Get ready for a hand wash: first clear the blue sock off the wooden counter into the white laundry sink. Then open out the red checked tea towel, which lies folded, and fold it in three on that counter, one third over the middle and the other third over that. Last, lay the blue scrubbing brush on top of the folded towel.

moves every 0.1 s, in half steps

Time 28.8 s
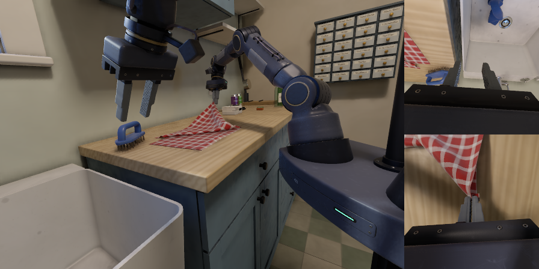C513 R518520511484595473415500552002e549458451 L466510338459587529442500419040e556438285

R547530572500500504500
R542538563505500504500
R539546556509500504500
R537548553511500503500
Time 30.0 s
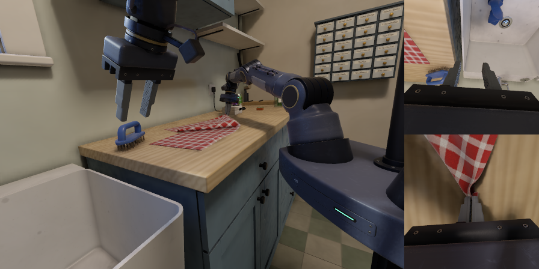C513 R536542540478596484415489552002e559485471 L466510338459587529442500419040e556439284

hold
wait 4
R503500496
hold
hold
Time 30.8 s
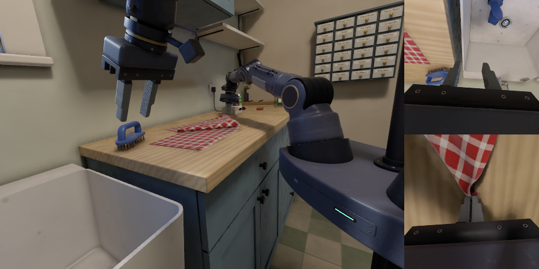C513 R536542540478596485415489552002e559485471 L466510338459587529442500419040e556439285

R501500497
hold
R503500496498500501536
hold
hold
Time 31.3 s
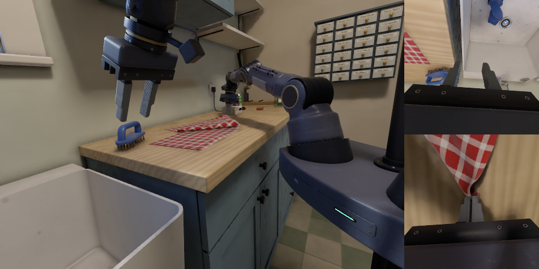C513 R536542540478596484415489552002e560486472 L466510338459587529442500419040e556439285

R499500498
R499500498500502500500
hold
R502498499500502500500
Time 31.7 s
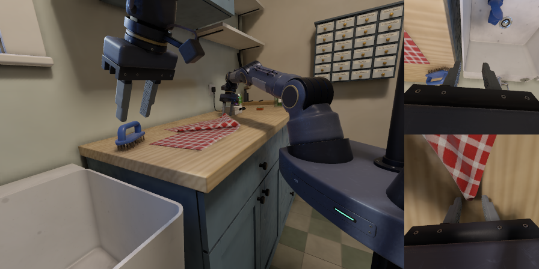C513 R536542540478596484416489553038e560487472 L466510338459587529442500419040e556439285

R504492500502502499500
R505482502504500500500
R507468501505498502500
R505456497510492501500
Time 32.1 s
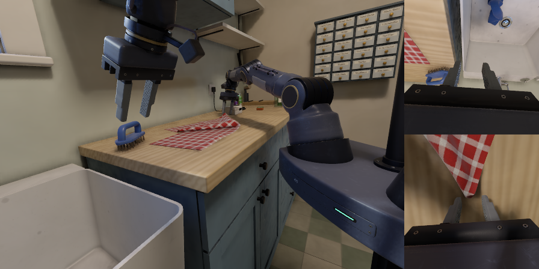C513 R536539541478597486416489553038e560485471 L466510338459587529442500419040e556439285

R499448489512482498500
R489442476514468492500
R478446462514454488500
R467448450516442484500
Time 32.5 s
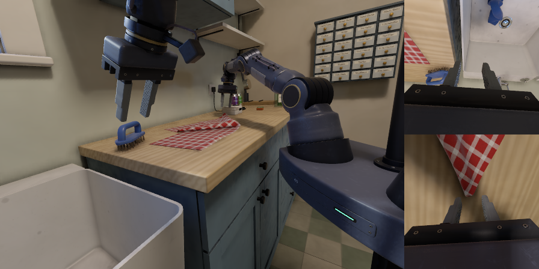C513 R534527537485598491406488532038e555473465 L466510338459587529442500419040e556439284

R460454440516434484500
R453460437515430485500 L503502501500500500497
R445472435512428489500 L501504511
R435482433509428491500 L501506527
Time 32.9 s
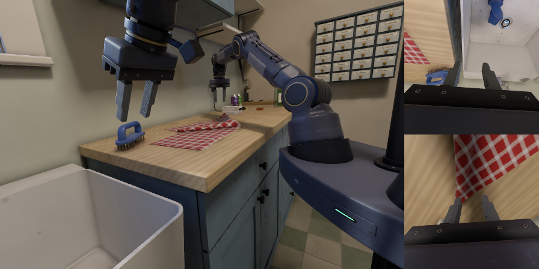C513 R525519526497600497401496490038e548458451 L466510339459587529442500419040e556439285

R424494430504428495500 L500512548
R416500428502426499500 L497516568
R413506427500426500500 L496520587501498502500
R415506431500428500500 L497522596
